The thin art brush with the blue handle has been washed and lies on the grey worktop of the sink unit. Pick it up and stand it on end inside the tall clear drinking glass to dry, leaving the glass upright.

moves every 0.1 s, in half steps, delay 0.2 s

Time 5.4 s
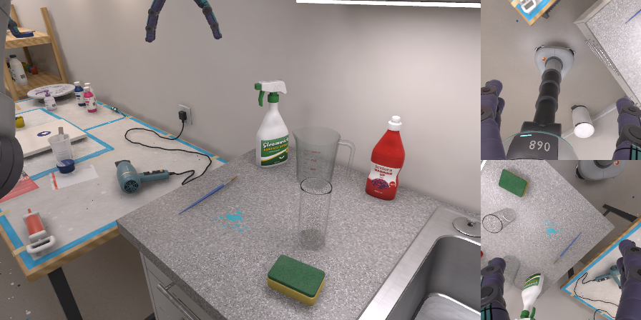C529 R478518377500600500400500499083t500450596i508549597m492549597e429491357 L394517394500600500600500501083t500550596i508451597m492451597e357499360

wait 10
R500502500 L500502500
R500512500e500512500 L500512500e500512500
R499524498e500526500 L499524498e502526499
R499536498e500538500 L499536498e500538500
R500546500e498542501 L499546498e492542503
R500552500e497544502 L500552500e489542505
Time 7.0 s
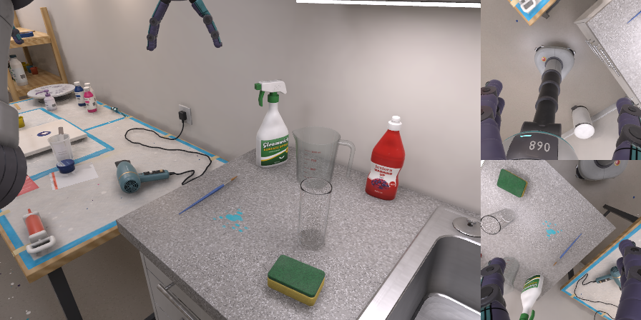C529 R478523377500600500400500499083t500450596i508549597m492549597e429496358 L394522394500600500600500501083t500550596i508451597m492451597e357504360

R500546500e498542501 L500546500e494540502
R500540500e500540500 L499540498e498540501
R499538498e500540500 L499540498e500540500
R499540498e500542500 L500542500e500542500
R500540500e500542500 L500540500e500542500
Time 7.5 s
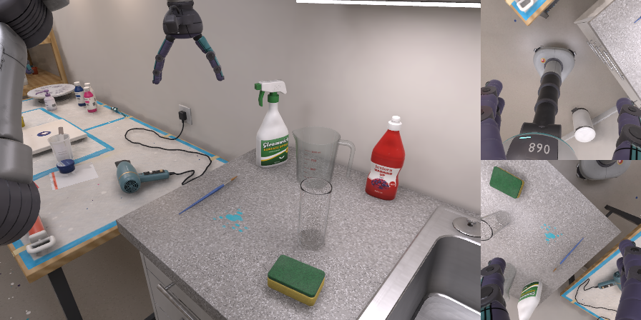C529 R478535377500600500400500499083t500450596i508549597m492549597e428507358 L394535394500600500600500501083t500550596i508451597m492451597e356515361

R500540500e500540500 L500540500e500540500
R499540498e500540500 L499540498e498540501
R499540498e500542500 L499540498e500540500
R500540500e500542500 L500540500e502542499
R500540500e500540500 L500540500e502540499
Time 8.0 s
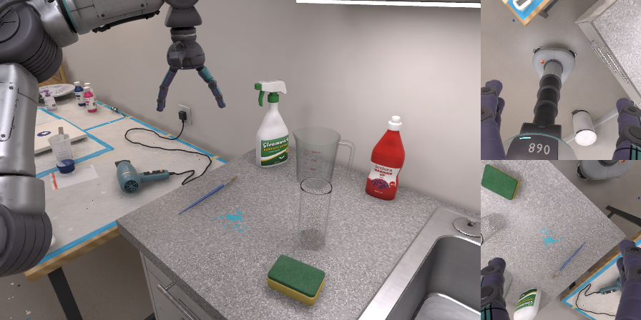C529 R478546377500600500400500499083t500450596i508549597m492549597e428516358 L394545394500600500600500501083t500550596i508451597m492451597e355524361

R500538500e500540500 L500538500e502540499
R499538498e500540500 L499538498e500540500
R499534498e503540498 L501534497e506542498
R500524500e505534497 L500524500e514538496
Re503518498 L500510500e509520496
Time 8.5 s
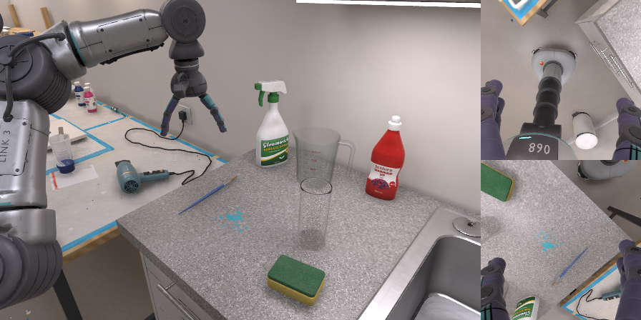C529 R478557377500600500400500499083t500450596i508549597m492549597e428530358 L394556394500600500600500501083t500550596i508451597m492451597e356538361

L500502500e502504499
hold
hold
hold
R497518514499488498500t500503500i500497500m500497500
R493536533499474498500t500506500i500494500m500494500
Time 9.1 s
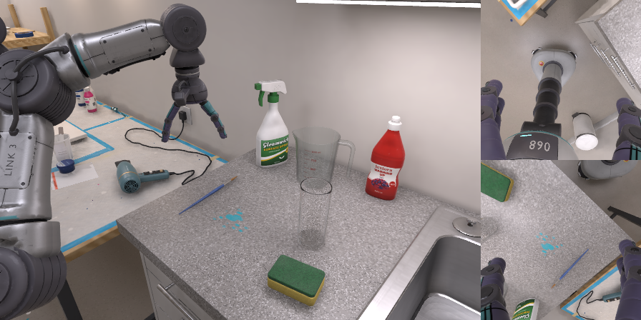C529 R478558378500600500400500499083t500450596i508549597m492549597e429532358 L394558394500600500600500501083t500550596i508451597m492451597e357540360

R488552551499460496500t500509498i500491498m500491498
R488564561498450494500t500510494i500490494m500490494
R486568565498446494500t500510492i500489491m500489491
R487566564498444494500t500509491i500489490m500489490
R488564561498444494500t500509492i500490492m500490492
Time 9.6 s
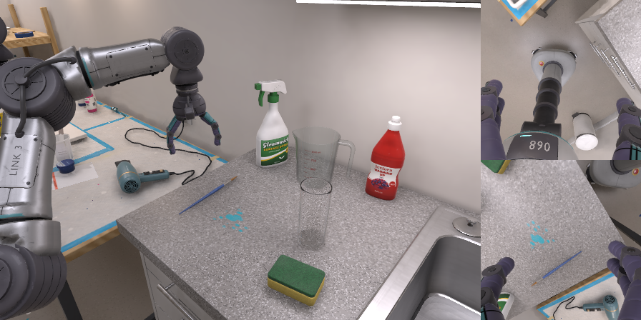C529 R476571389504600499406503466065t500461593i508537594m492537594e426537363 L394558394500600500600500501083t500550596i508451597m492451597e357540360

R488562558498444494500t500509495i500490495m500490495
R488560554498446494500t500509497i500490498m500490498
R488558551498446494500t500509499i500493499m500493499
R491554547498444494500t500509500i500495500m500495500
R491552544498444494500t500504499i500499499m500499499
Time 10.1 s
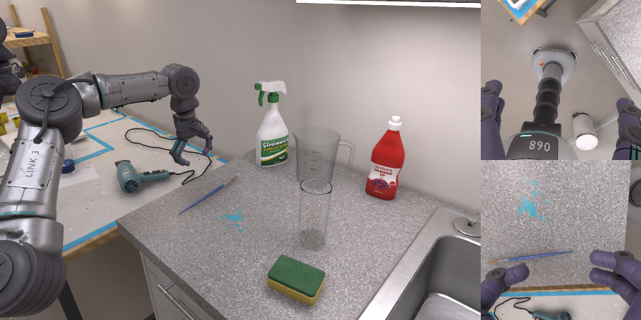C529 R473587404509600500432506427039t500473584i508523585m492523585e426544368 L394558394500600500600500501083t500550596i508451597m492451597e357540360

R492552542498444494500t500508497i500495498m500495498
R491550540499444496500t500497500i500498500m500498500
R493548536499446496500t500500501
R493546533498446494500t500501500i500497500m500497500
R494544531498444494500t500511495i500491496m500491496
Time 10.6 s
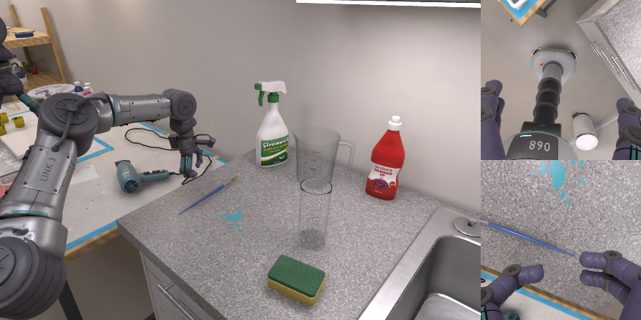C529 R470602417513599505484507402024t500482583i508517584m492517584e429554374 L394558394500600500600500501083t500550596i508451597m492451597e357540360

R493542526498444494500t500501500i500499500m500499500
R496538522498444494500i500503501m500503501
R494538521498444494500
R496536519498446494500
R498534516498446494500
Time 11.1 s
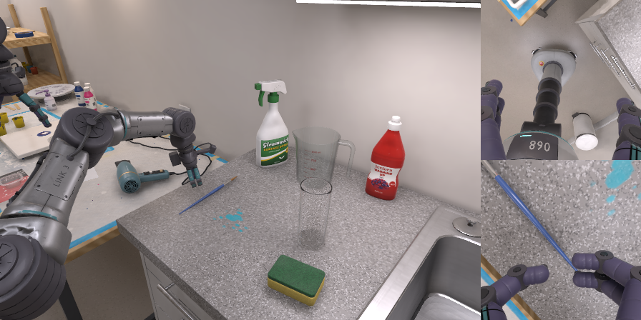C529 R469614425515598510536504407020t500484583i508515584m492515584e431560376 L394558394500600500600500501083t500550596i508451597m492451597e357540360

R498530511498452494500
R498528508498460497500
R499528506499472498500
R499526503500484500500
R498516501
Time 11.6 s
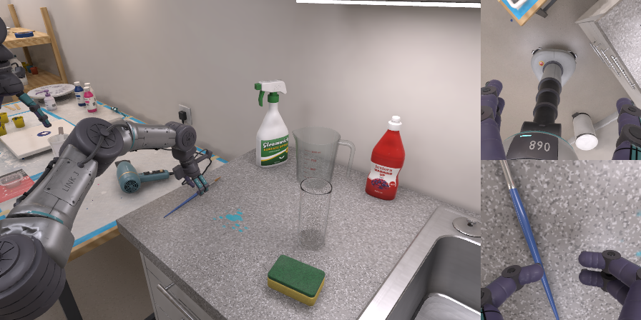C529 R468623428514598515572500431024t500482584i508517584m492517584e434565377 L394558394500600500600500501083t500550596i508451597m492451597e357540360

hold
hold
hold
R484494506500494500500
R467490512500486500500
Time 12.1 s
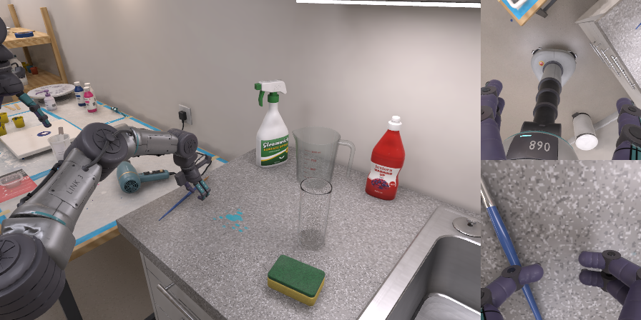C529 R468626429513598515575500434024t500482584i508517584m492517584e434566378 L394558394500600500600500501083t500550596i508451597m492451597e357540360

R458492516502478499500
R460498515502474499500
R472504509500478500500
R486508504500484500500
hold
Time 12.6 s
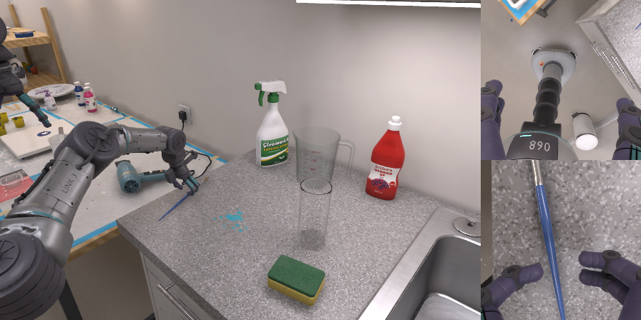C529 R459625432510598518586500449024t500482584i508517584m492517584e430566378 L394558394500600500600500501083t500550596i508451597m492451597e357540360

hold
hold
R500500500
R499504498
R499506498
R499508498
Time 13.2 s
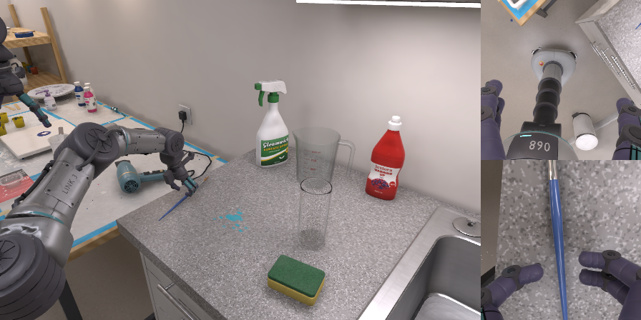C529 R458626433510598519588500452024t500482584i508517584m492517584e430566378 L394558394500600500600500501083t500550596i508451597m492451597e357540360

R497510499
R497510499
R499510498
R499510498
R499510498
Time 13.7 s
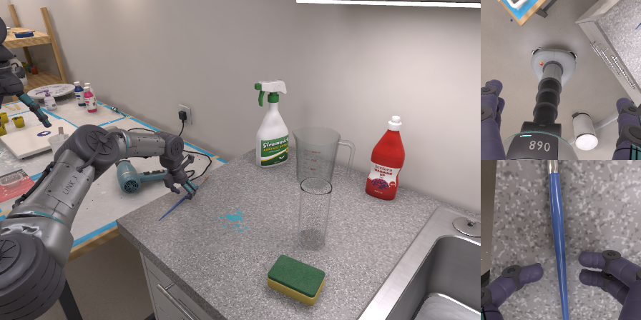C529 R458629432510598519588500452024t500482584i508517584m492517584e430567378 L394558394500600500600500501083t500550596i508451597m492451597e357540360

R500510500
R500512500
R500512500
R499512498
R499512498m500500501
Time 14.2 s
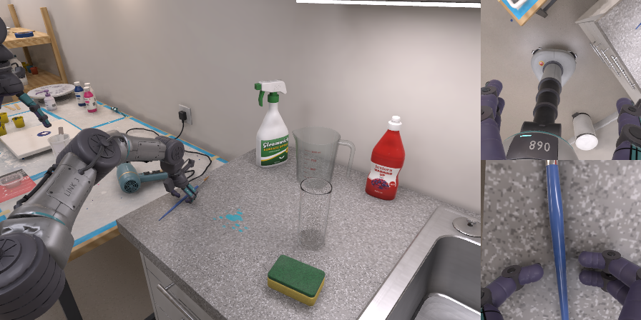C529 R458632432510598519588500452024t500482584i508517584m492517584e430569378 L394558394500600500600500501083t500550596i508451597m492451597e357540360

R500498500m500500502
Rm500500503
Rm500501503
hold
hold
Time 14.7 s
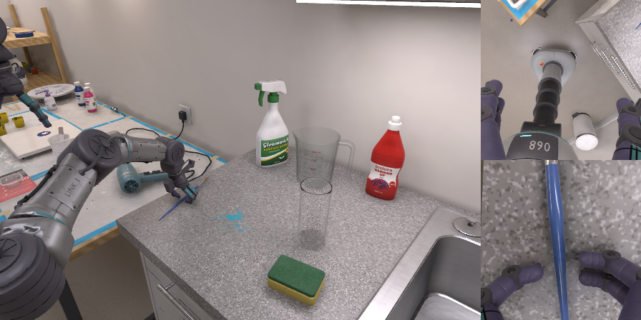C529 R458632432510598519588500452024t500482584i508517584m492517584e430569378 L394558394500600500600500501083t500550596i508451597m492451597e357540360

hold
R499502498t500503500i500498500m500498501
Rt500505500i500495500m500495500
hold
Ri500495500m500495500
Rt500502500i500495500m500496500
Rt500502500i500495500m500496501
Rt500503500i500495500m500496501
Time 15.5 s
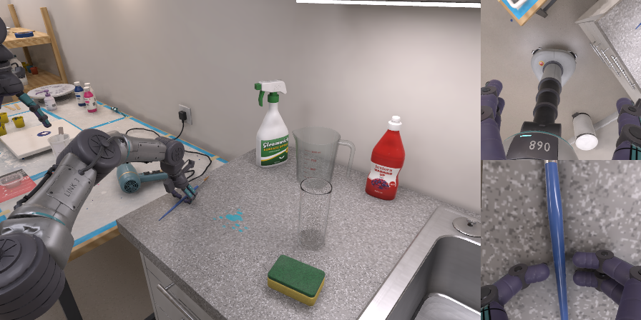C529 R458632432510598519588500452014t500487584i508512584m492512584e430569378 L394558394500600500600500501083t500550596i508451597m492451597e357540360

Rt500503500i500495500m500496501
Rt500504500i500495500m500496501
Rt500504500i500495500m500496501
Rt500499500i500500501m500496501
Ri500501500m500496501
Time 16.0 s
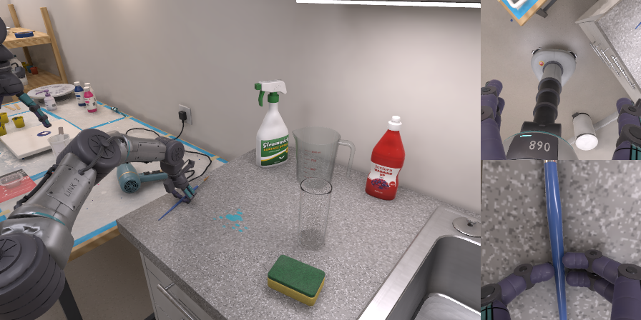C529 R458632432510598519588500452006t500490584i508506585m492508584e430569378 L394558394500600500600500501083t500550596i508451597m492451597e357540360

Rt500503498i500497498m500499499
Rt500508495i500494496m500497497
Rt500511493i500492495m500496496
Rt500509494m500495497
Rt500509494
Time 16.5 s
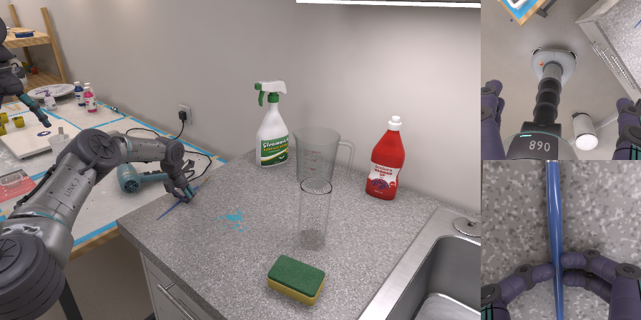C529 R458632432510598519588500452004t500491584i508506585m492505584e430569378 L394558394500600500600500501083t500550596i508451597m492451597e357540360

Ri500491495
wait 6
R497500492
R495500482
R491498468
R487498451t500508495i500493496m500496498
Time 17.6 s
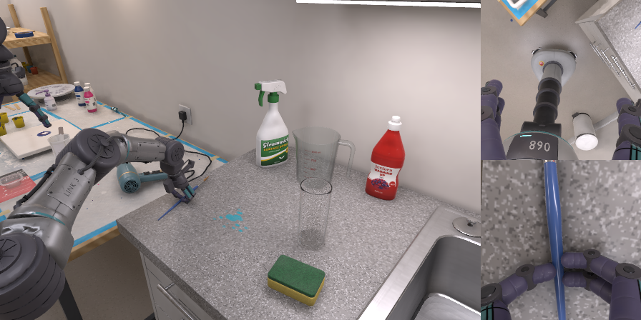C529 R457632431510598519587500451003t500491584i508506585m492505584e428567378 L394558394500600500600500501083t500550596i508451597m492451597e357540360

R482498437t500506496i500494496m500497498
R479496430
R482498433
R485500442
R489500459
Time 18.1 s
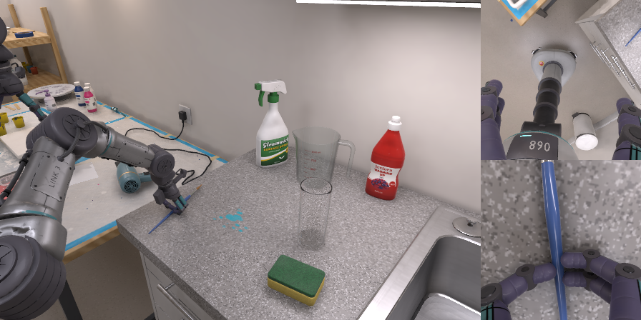C529 R453631416510598519588500452003t500491584i508506585m492505584e421554373 L394558394500600500600500501083t500550596i508451597m492451597e357540360

R492500474t500505497i500495497m500497499
R496500486t500502499i500498499m500499500
Rt500499500i500501500m500501500
hold
Rt500499500m500501500
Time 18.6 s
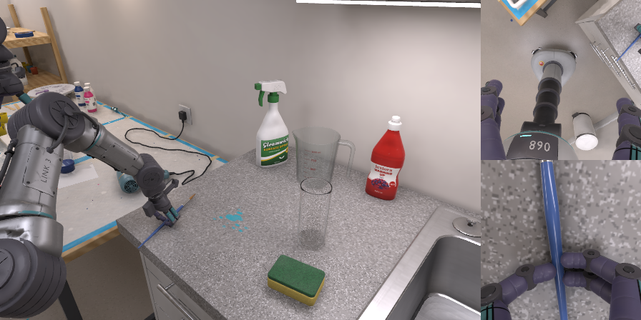C529 R451632408510598519587500452004t500491584i508506585m492506584e421550371 L394558394500600500600500501083t500550596i508451597m492451597e357540360

Rt500498500i500502500m500501500
Rt500497500i500504500m500503500
Rt500494500i500508500m500507500
Rt500492501i500510500m500509500
Rt500495500m500508500
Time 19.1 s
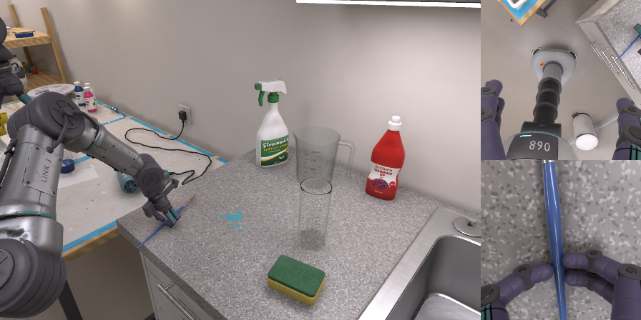C529 R451632408510598519587500452009t500488584i508508585m492508584e421550371 L394558394500600500600500501083t500550596i508451597m492451597e357540360

hold
Ri500502500
hold
hold
hold
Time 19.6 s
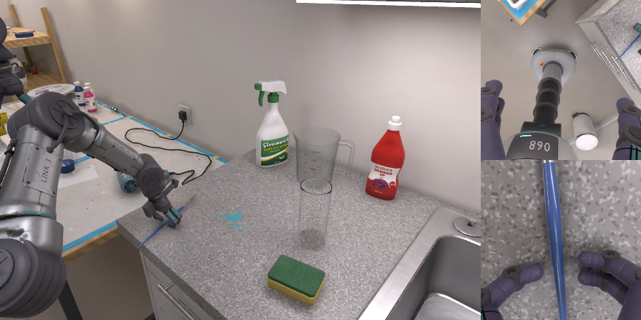C529 R451632408510598519587500452024t500482584i508517585m492517584e421550371 L394558394500600500600500501083t500550596i508451597m492451597e357540360

hold
R502488503498498501500
R505476511497500502500
R516470530489500505500
R527470552482500509500
R531484557481500511500
R528500549482500509500
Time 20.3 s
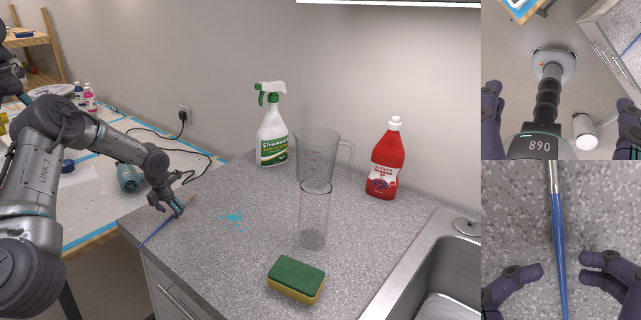C529 R453627413507599513588500452024t500482584i508517585m492517584e421551372 L394558394500600500600500501083t500550596i508451597m492451597e357540360

R521508534486500507500
R513510520491498504500
R506508508
hold
hold
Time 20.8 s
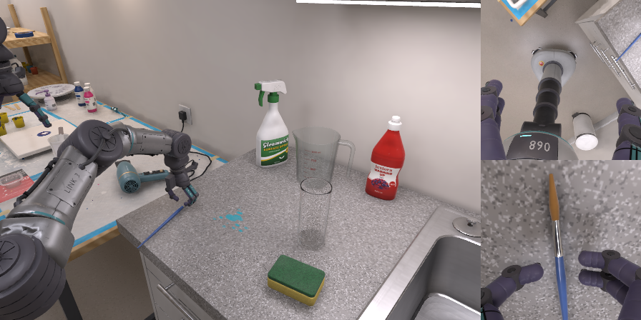C529 R459627422500600499588499453024t500482584i508517585m492517584e433565377 L394558394500600500600500501083t500550596i508451597m492451597e357540360

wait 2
R500500500
R500502500
R501506502
R501508502
R500508500
R499508498
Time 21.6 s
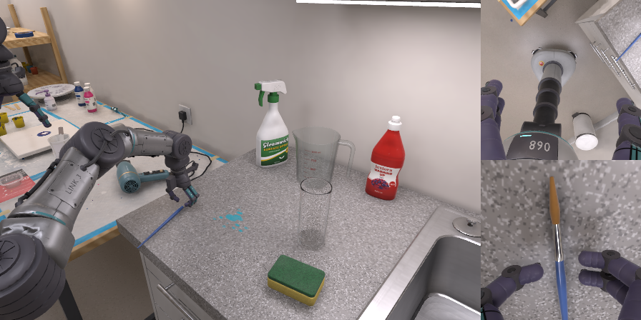C529 R459629423500600500588500453024t500482584i508517585m492517584e433566378 L394558394500600500600500501083t500550596i508451597m492451597e357540360

R499510498
R500512500
R500512500
R500510500
R500510500
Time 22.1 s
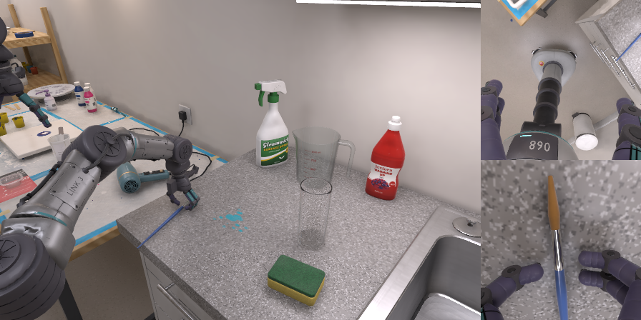C529 R459631423500600500588500453024t500482584i508517585m492517584e433568378 L394558394500600500600500501083t500550596i508451597m492451597e357540360

R500512500
R500498500m500500501
hold
hold
hold
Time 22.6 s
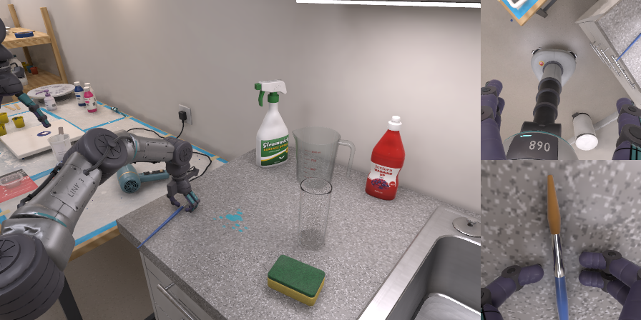C529 R459632423500600500588500453024t500482584i508517584m492517584e433569378 L394558394500600500600500501083t500550596i508451597m492451597e357540360

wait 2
Rt500503500i500497500m500497500
Rt500505500i500495500m500495500
R500502500i500495500m500495500
Ri500495500m500495500
Rt500502500i500495500m500495500
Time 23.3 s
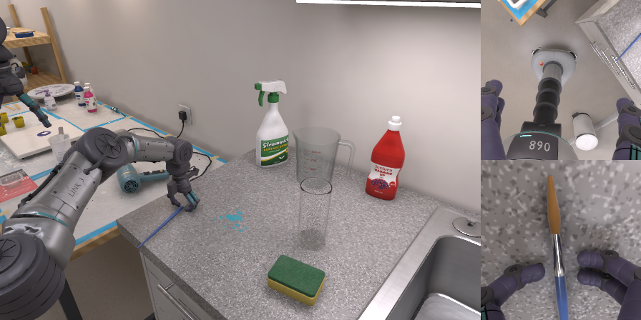C529 R459632423500600500588500453018t500485584i508515585m492514585e433569378 L394558394500600500600500501083t500550596i508451597m492451597e357540360

Rt500502500i500495500m500495500
Rt500503500i500495500m500495500
Rt500503500i500495500m500495500
Rt500504500i500495500m500495500
Rt500504500i500495500m500495500
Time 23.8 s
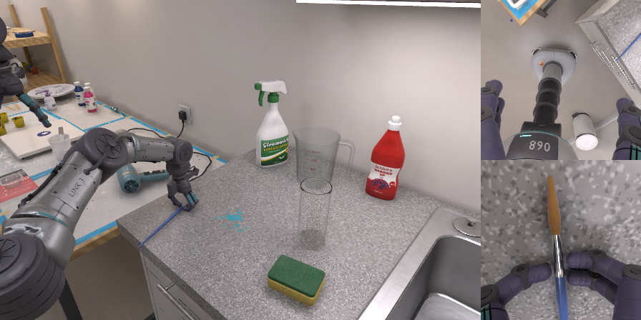C529 R459632423500600500588500453009t500488584i508509585m492508585e433569378 L394558394500600500600500501083t500550596i508451597m492451597e357540360

Rt500500499i500499500m500499500
Rt500504497i500497498m500497498
Rt500507495i500495496m500495496
R499498498t500509495i500494496m500494496
R499488498t500509495i500493496m500493496
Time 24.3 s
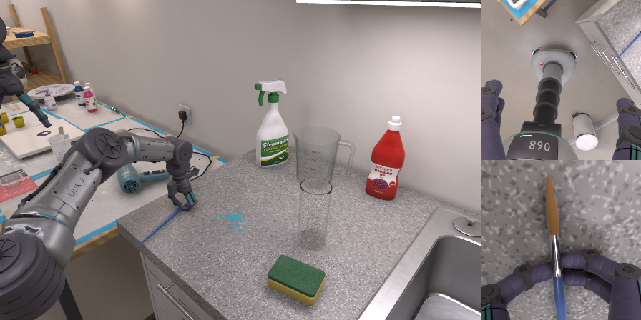C529 R459632423500600500588500453005t500490584i508505585m492505585e433569378 L394558394500600500600500501083t500550596i508451597m492451597e357540360

R502472499
R504452499
R509432496501502497500
R518408491504506492500
R527392487511510483500
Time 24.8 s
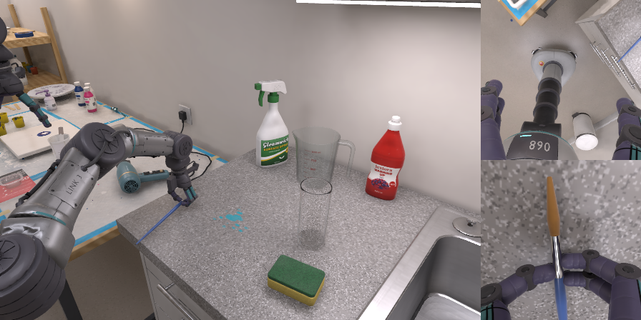C529 R459627423500600500588500453003t500491583i508505584m492505584e433565377 L394558394500600500600500501083t500550596i508451597m492451597e357540360

R537390483515514476500
R544394480519518471500
R552400477519520468500
R559404473521520467500
R567410470521520467500
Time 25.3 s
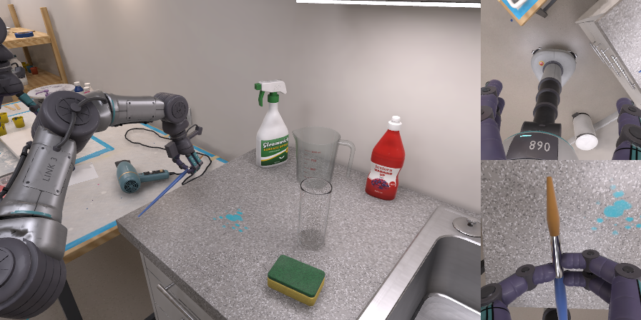C529 R469597419521597511580490441003t500491583i508505584m492505584e426546370 L394558394500600500600500501083t500550596i508451597m492451597e357540360

R571414469520520465500
R576420466520520465500
R580424465521520467500
R582428464523522466500
R586434464522522464500
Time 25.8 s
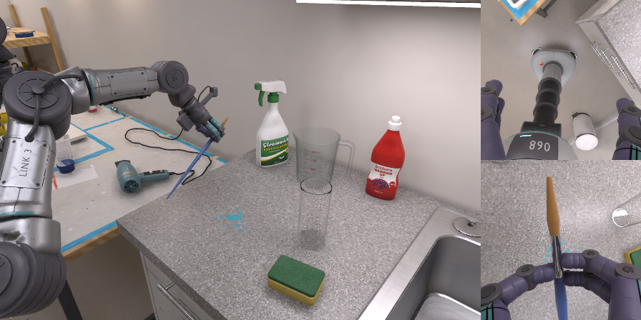C529 R489573410553582522562480424003t500491583i508505584m492505584e424539365 L394558394500600500600500501083t500550596i508451597m492451597e357540360

R590440462522522464500
R591444460523522463500t500507496m500492495
R594448461525524462500
R596454460524524460500
R594462461525524459500
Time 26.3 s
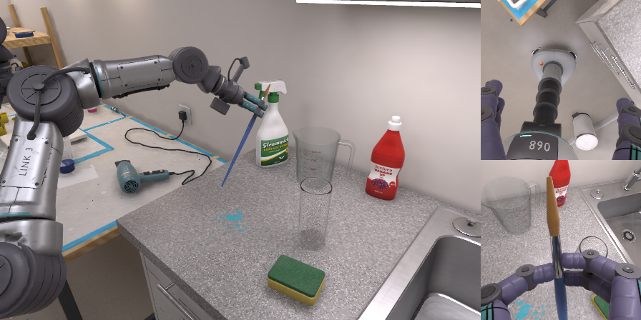C529 R514556400581554523538481409002t500491583i508505584m492505584e431539365 L394558394500600500600500501083t500550596i508451597m492451597e357540360

R586472464525524459500
R569482471523522463500
R553490479519518471500
R536496486513514479500
R521498491508508487500
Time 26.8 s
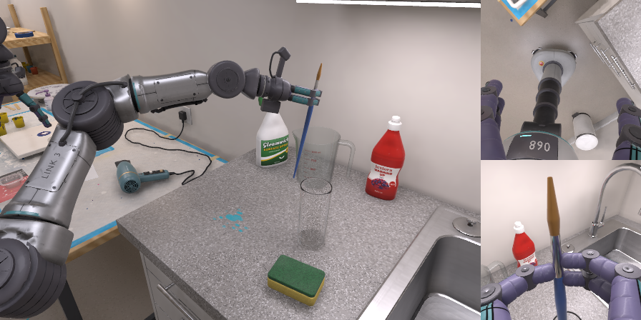C529 R536547391598518511512494401002t500491583i508505584m492505584e443550370 L394558394500600500600500501083t500550596i508451597m492451597e357540360

R507500496504504492500
hold
R500500500
hold
hold
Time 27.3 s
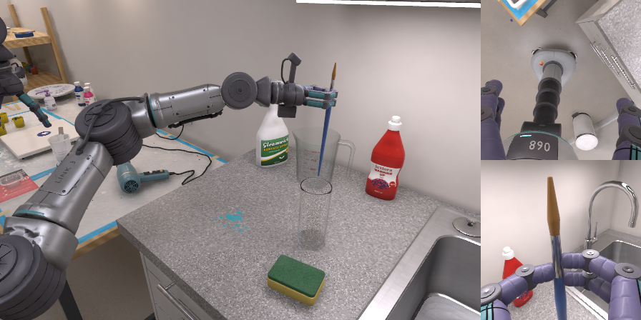C529 R540547389599508506507498400002t500491583i508505584m492505584e445554372 L394558394500600500600500501083t500550596i508451597m492451597e357540360

R499518496
R499538496
R498560497
R498576497
R499588498
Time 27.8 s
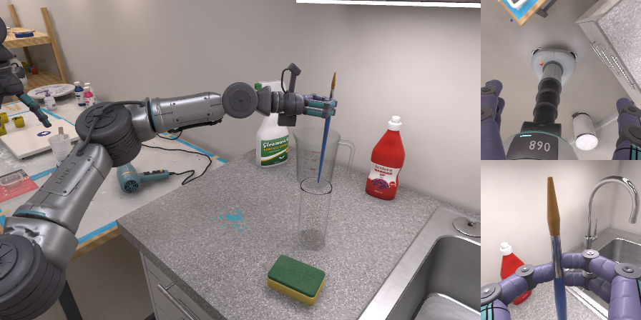C529 R540555389599509506507498400002t500491583i508505584m492505584e444557373 L394558394500600500600500501083t500550596i508451597m492451597e357540360

R497594499
R496594501
R494588499499500503500
R496566498
R499544498
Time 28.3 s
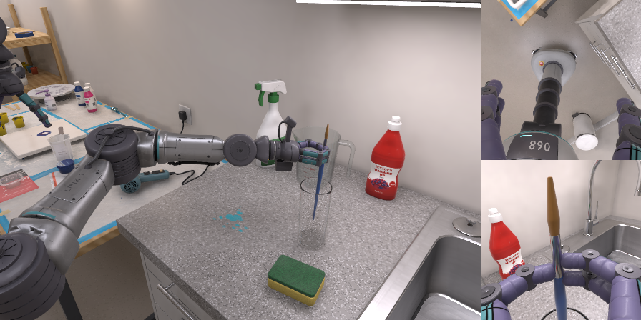C529 R540579389599509506507498400002t500491583i508505584m492505584e442569377 L394558394500600500600500501083t500550596i508451597m492451597e357540360

R500528500
R500516500
R499508498
R499506498
hold
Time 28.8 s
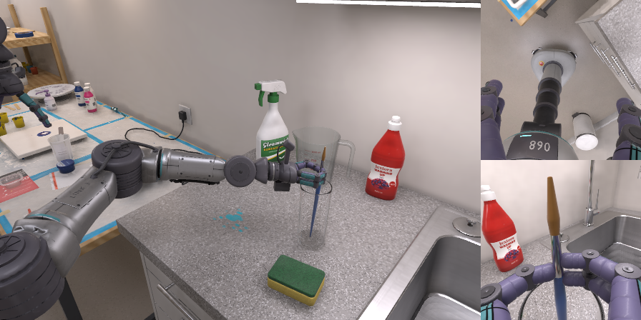C529 R539586388599509506507498400003t500491583i508505584m492505584e442574377 L394558394500600500600500501083t500550596i508451597m492451597e357540360

R500504500500500500500
hold
hold
R500500500
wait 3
R500500500
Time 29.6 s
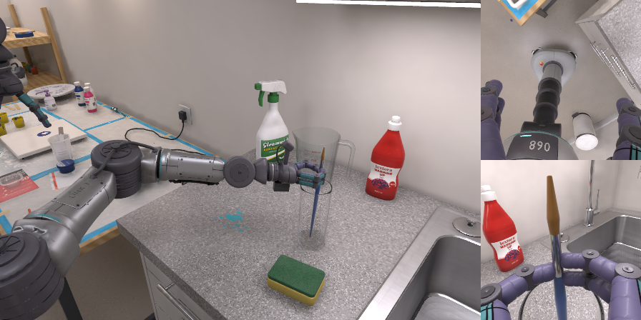C529 R539586389599509507507498400003t500491583i508505584m492505584e442574377 L394558394500600500600500501083t500550596i508451597m492451597e357540360

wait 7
Rt500506497i500494497m500493496
Rt500502499i500498499m500497499
Rt500499500i500501500m500500501
Rm500501500
hold
Rt500499499i500501499m500501499
Rt500497499i500503499m500503499
Rt500493500i500509500m500509499
R500498500t500491501i500510500m500511500
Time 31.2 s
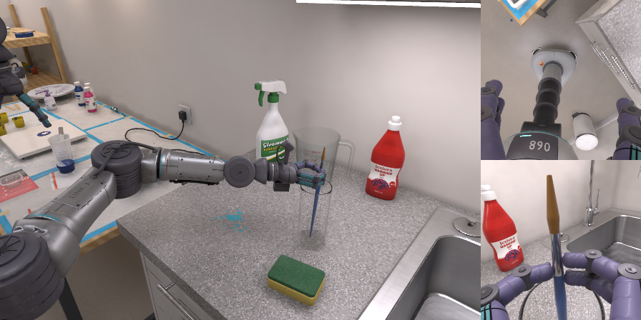C529 R539586389599509506507498400007t500489583i508507584m492507585e442575377 L394558394500600500600500501083t500550596i508451597m492451597e357540360

Rt500494501
Rt500498500i500505500m500505500
Rm500502500
Rt500501500
hold
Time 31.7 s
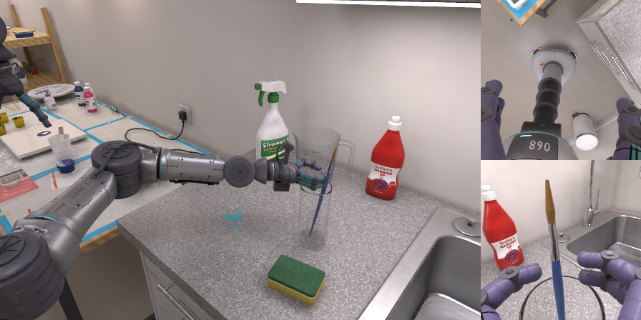C529 R539586389599509506507498400024t500482584i508517584m492517584e442575377 L394558394500600500600500501083t500550596i508451597m492451597e357540360

R499500498t500499500m500501500
R492500498t500496500i500504500m500504500
R481502496t500492500i500508500m500508500
R462498497
R445490496
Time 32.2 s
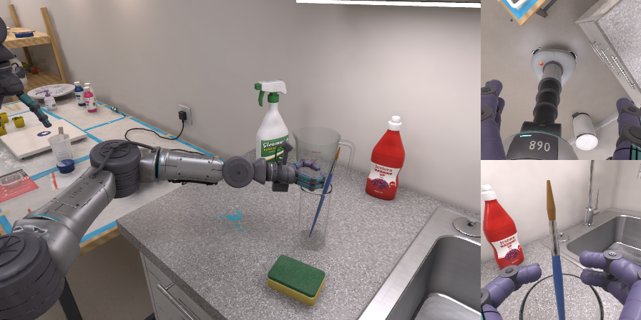C529 R538586388599509506507498400028t500480584i508519584m492519585e441574378 L394558394500600500600500501083t500550596i508451597m492451597e357540360

R426480494
R416470493
R422464495
R435464496
R456472496
